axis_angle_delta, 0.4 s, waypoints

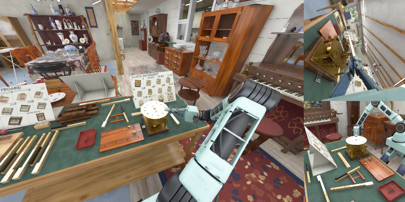R 446 -188 156, 55 83 3, -2 -2 100, 1. Base. Camera 2 103 604, 76 -30 -58, -37 -93 0

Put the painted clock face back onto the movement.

position: -0.1 0.0 -1.0; rotation: 0.85 -0.52 -0.01 0.5; gripper: 0.0
base: 0.0 0.0 0.0
